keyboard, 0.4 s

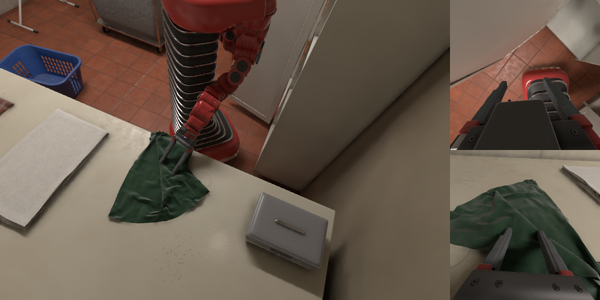R -119 834 436, -49 57 -67, -81 0 59, 56. L 335 1053 1438, 0 100 0, 38 0 -92, 80. Camera 1750, 10 84 53, 99 -12 0

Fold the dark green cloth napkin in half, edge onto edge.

R> d32 r1 s18 e13
